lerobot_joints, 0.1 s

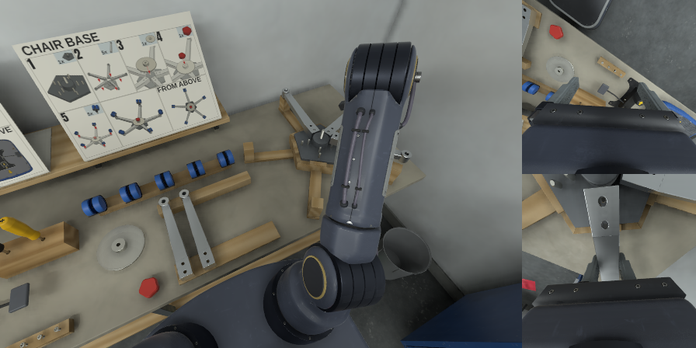R joints 15 38 -46 81 11 55 88, 383 -573 883, -7 -5 -100, 60 -80 0, 33. L joints -21 -26 -36 110 -35 87 16, 228 423 1084, 0 0 -100, -48 88 0, 110. Torso joints 505. Base. Camera 36 -31 1507, 51 -24 -82, -43 -90 0
{"right_j1.pos": 15.2, "right_j2.pos": 38.4, "right_j3.pos": -45.9, "right_j4.pos": 80.8, "right_j5.pos": 11.3, "right_j6.pos": 54.5, "right_j7.pos": 88.0, "right_grip.pos": 30, "left_j1.pos": -21.2, "left_j2.pos": -26.1, "left_j3.pos": -36.4, "left_j4.pos": 109.9, "left_j5.pos": -34.7, "left_j6.pos": 86.9, "left_j7.pos": 16.4, "left_grip.pos": 100, "t1.pos": 504.8, "forward.pos": 0.0, "left.pos": 0.0, "turn_left.pos": 0.0}

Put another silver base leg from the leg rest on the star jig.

{"right_j1.pos": 15.4, "right_j2.pos": 39.1, "right_j3.pos": -45.6, "right_j4.pos": 81.5, "right_j5.pos": 11.6, "right_j6.pos": 53.2, "right_j7.pos": 88.0, "right_grip.pos": 21, "left_j1.pos": -21.2, "left_j2.pos": -26.1, "left_j3.pos": -36.4, "left_j4.pos": 110.0, "left_j5.pos": -34.7, "left_j6.pos": 86.8, "left_j7.pos": 16.4, "left_grip.pos": 100, "t1.pos": 504.9, "forward.pos": 0.1, "left.pos": 0.0, "turn_left.pos": 0.0}
